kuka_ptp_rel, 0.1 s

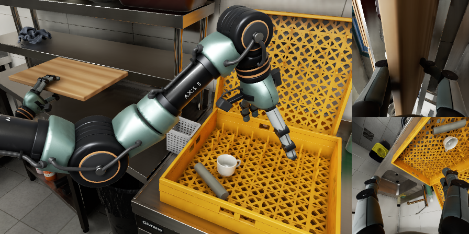R joints 57 0 74 0 -109 -90, 704 -236 1249, 38 0 -93, 0 100 0, 126, tips 0 -75 146, 12 74 147, -12 74 147. L joints -58 6 119 49 70 -44, 234 408 1154, 65 64 41, 29 29 -91, 15, tips 0 27 146, 12 -5 146, -12 -4 147. Torso joints 881. Camera 371 -637 1584, 26 81 -53, 95 -31 0

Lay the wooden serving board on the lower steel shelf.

R: PTP_REL {A1 0.04, A2 -0.08, A3 -0.10, A4 -0.09, A5 0.04, A6 0.01}
L: PTP_REL {A1 -0.07, A2 1.33, A3 2.77, A4 2.40, A5 -0.90, A6 -3.13}
L: GRIP(0.6)
